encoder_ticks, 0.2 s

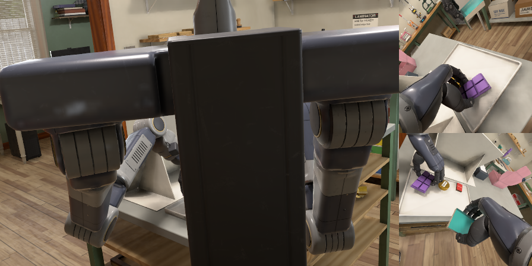R joints 3 28 -4 121 9 -112 -4, 453 -168 992, 0 0 -100, 98 21 0, 53, tips 15 12 124, 21 80 125, 4 81 125, -12 81 122, -28 77 109. L joints 15 44 -39 79 52 -86 -40, 528 38 905, -1 3 -100, -34 94 3, 40, tips 15 -18 124, 20 -74 126, 4 -72 125, -13 -73 122, -27 -69 109. Torso joints 589. Base. Camera -566 60 1385, 96 -4 -27, -7 -99 -9
2083,2364,1999,3421,2153,779,1997,53,15,12,124,21,80,125,4,81,125,-12,81,122,-28,77,109,2219,2548,1608,2946,2634,1068,1598,40,15,-18,124,20,-74,126,4,-72,125,-13,-73,122,-27,-69,109,589,0,0,2048

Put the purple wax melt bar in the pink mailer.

2083,2364,1999,3421,2153,779,1997,38,15,30,121,21,71,124,5,75,124,-12,78,122,-28,77,109,2219,2548,1608,2946,2634,1068,1598,25,14,-28,123,20,-68,125,4,-70,125,-13,-70,121,-27,-69,109,589,0,0,2048
